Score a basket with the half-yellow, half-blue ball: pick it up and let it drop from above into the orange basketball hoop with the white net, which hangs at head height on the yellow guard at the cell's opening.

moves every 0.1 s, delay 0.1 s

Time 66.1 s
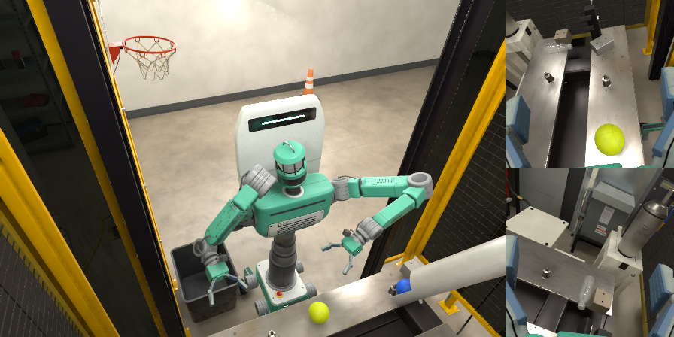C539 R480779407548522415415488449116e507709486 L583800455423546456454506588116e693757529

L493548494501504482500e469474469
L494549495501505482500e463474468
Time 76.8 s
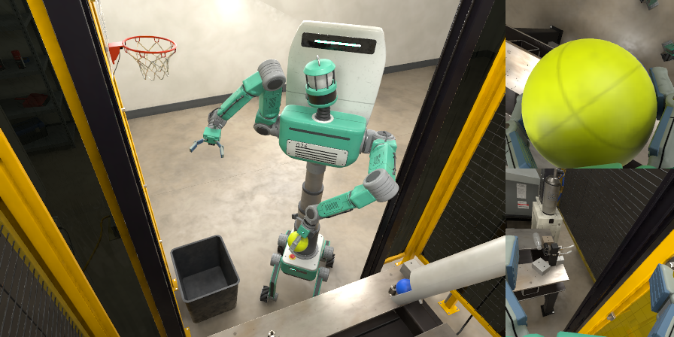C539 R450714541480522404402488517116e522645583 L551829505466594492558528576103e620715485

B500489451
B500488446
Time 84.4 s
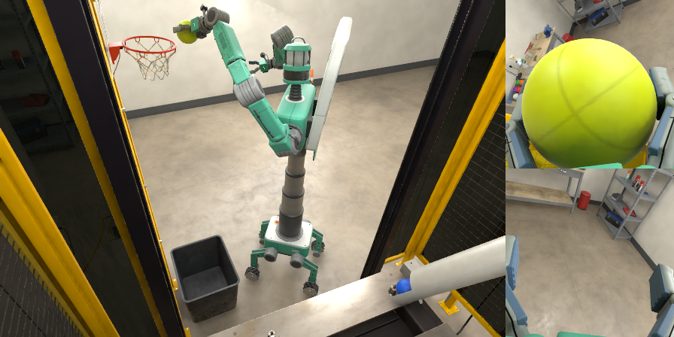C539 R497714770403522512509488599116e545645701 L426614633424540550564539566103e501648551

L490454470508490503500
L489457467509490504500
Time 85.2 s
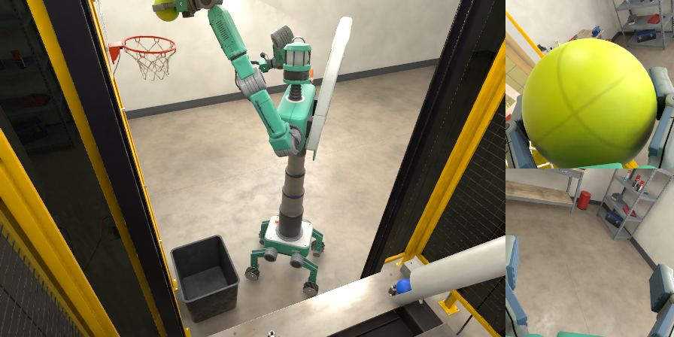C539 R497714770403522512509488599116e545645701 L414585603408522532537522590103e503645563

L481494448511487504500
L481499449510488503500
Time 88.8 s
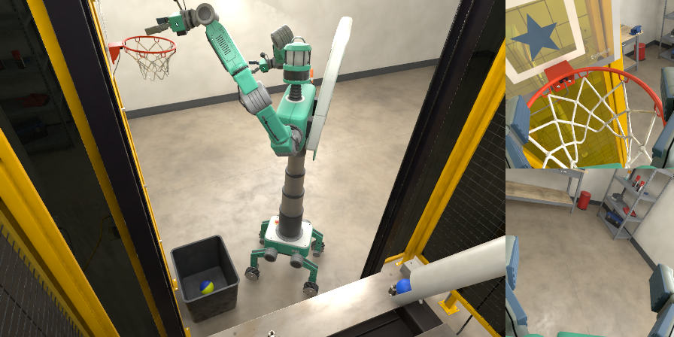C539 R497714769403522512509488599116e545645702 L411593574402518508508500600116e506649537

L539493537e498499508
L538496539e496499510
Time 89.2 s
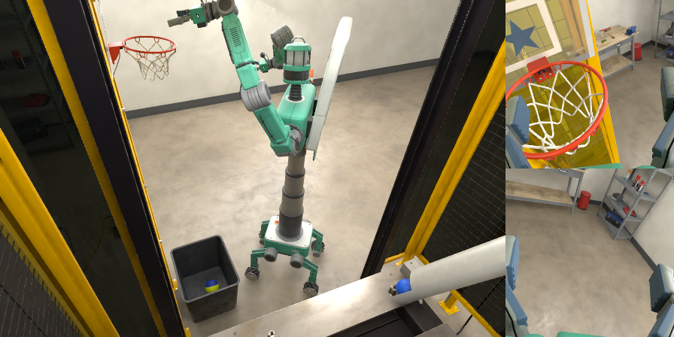C539 R497714769403522512509488599116e545645702 L428591589402518508508501600116e507648540

L522500526e493499512
L515500519e497499509
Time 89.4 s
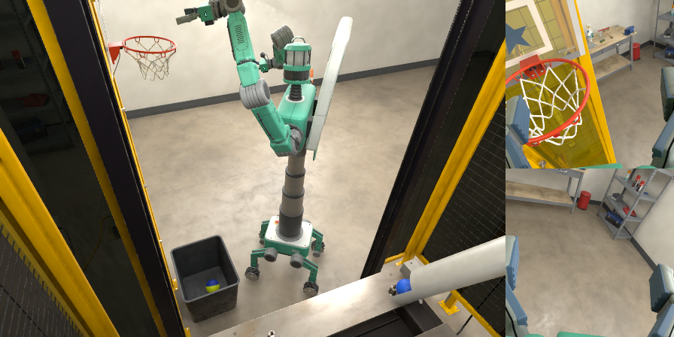C539 R497714770403522512509488599116e545645701 L435591597402518508508501600116e505647543

L508500510
hold
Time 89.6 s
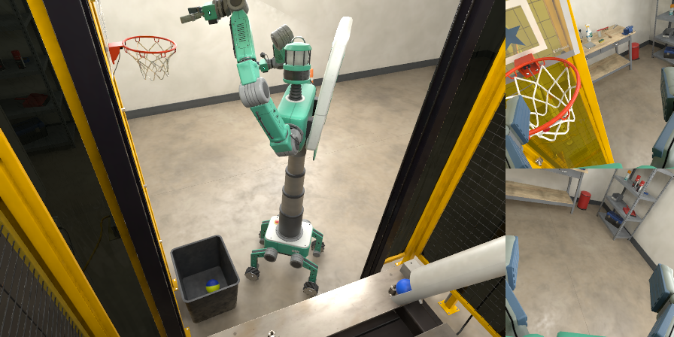C539 R497714770403522512509488599116e544645702 L436591599402519508508501600116e505647544

L502499499
hold
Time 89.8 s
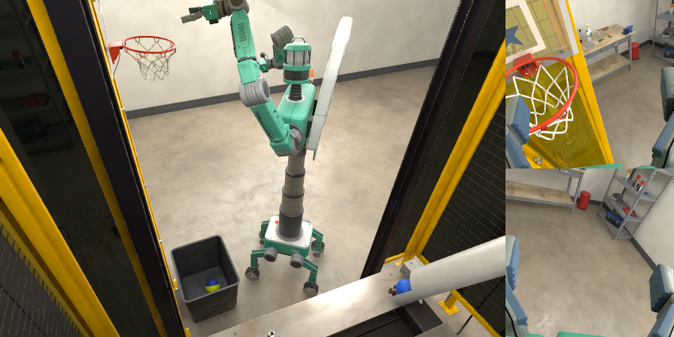C539 R497714770403522512509488599116e544645702 L437591599402519508508501600116e505647545

hold
hold
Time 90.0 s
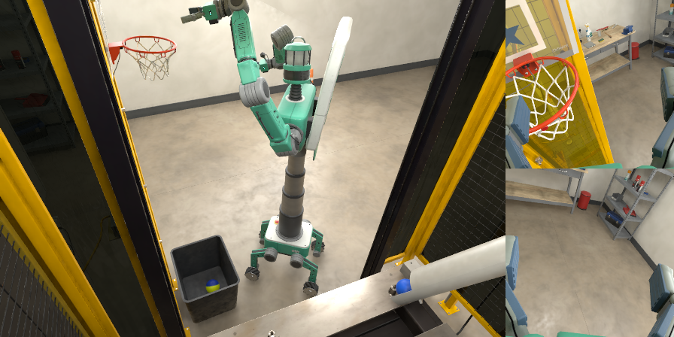C539 R497714770403522512509488599116e544645702 L437591599402519508508501600116e505647544

hold
L501499498
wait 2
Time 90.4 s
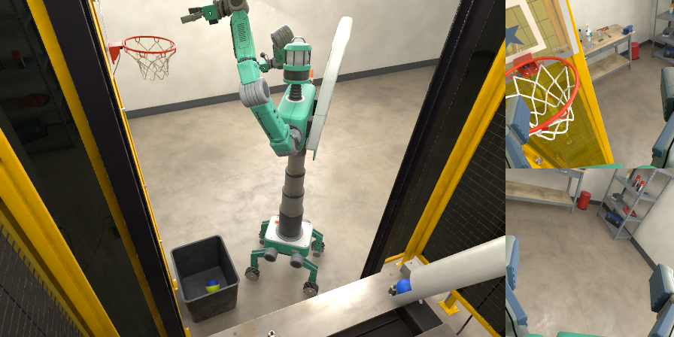C539 R497714770403522512509488599116e545645702 L436591599402519508508501600116e505647544

hold
hold
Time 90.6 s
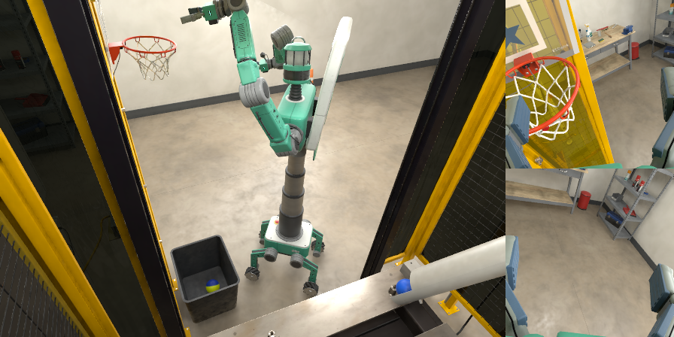C539 R497714770403522512509488599116e545645702 L436591599402519508508501600116e505647544

hold
hold
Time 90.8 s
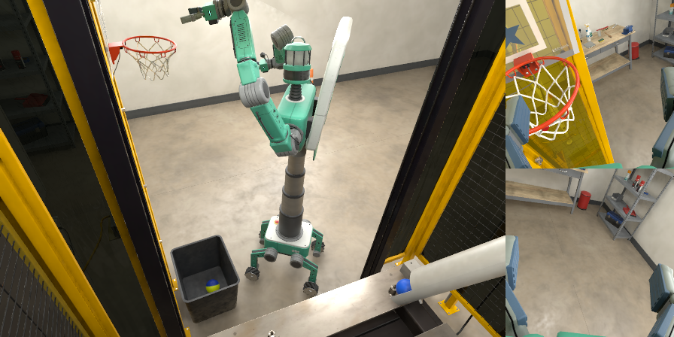C539 R497714770403522512509488599116e545645702 L436591599402519508508501600116e505647544

L502498500
hold
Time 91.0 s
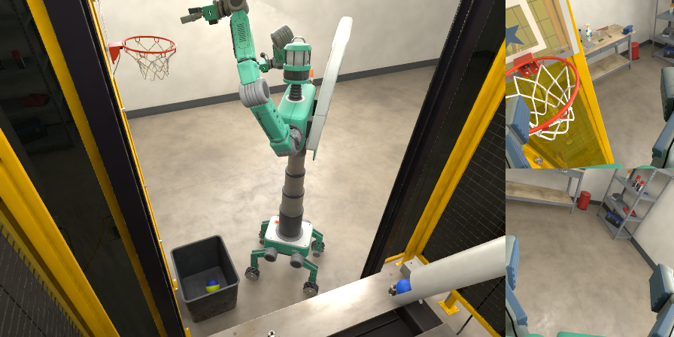C539 R497714770403522512509488599116e545645702 L436591599402519508508501600116e505647544

hold
hold
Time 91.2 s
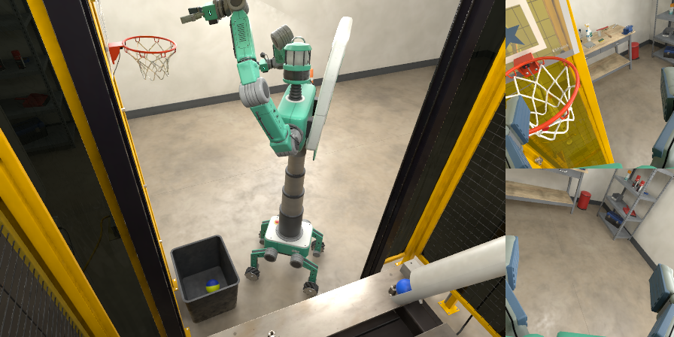C539 R497714770403522512509488599116e545645702 L436591599402519508508501600116e505647544

done
